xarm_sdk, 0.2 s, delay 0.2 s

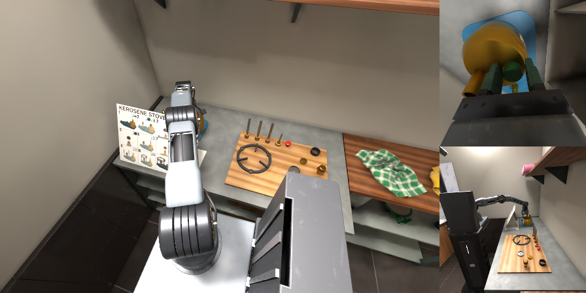R 313 -582 126, 0 0 -100, 11 99 0, 44. Base. Head -75 52. Camera -40 94 835, 16 -59 -79, -97 -26 0
arm.set_servo_cartesian([312.6, -582.3, 126.4, -180.0, 0.0, 173.6])
arm.set_gripper_position(398)
base.move(0.0, 0.0, 0.0)
head.move(-74.9, 52.1)

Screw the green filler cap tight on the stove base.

arm.set_servo_cartesian([312.2, -581.4, 126.3, -180.0, 0.0, 218.8])
base.move(0.2, 0.0, 0.0)
head.move(-74.8, 52.1)
